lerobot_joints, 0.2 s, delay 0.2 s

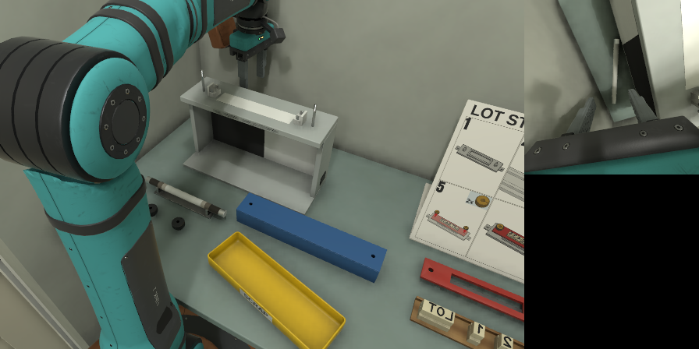R joints -3 -2 99 0 82 -71, 642 32 181, 0 0 -100, -96 27 0, 59. Camera -112 -262 627, 68 24 -69, 34 -94 2
{"j1.pos": -3.2, "j2.pos": -1.5, "j3.pos": 99.2, "j4.pos": -0.2, "j5.pos": 82.3, "j6.pos": -71.2, "grip.pos": 53}

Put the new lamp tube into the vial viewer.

{"j1.pos": -3.2, "j2.pos": -1.4, "j3.pos": 101.6, "j4.pos": -0.1, "j5.pos": 79.6, "j6.pos": -71.2, "grip.pos": 53}
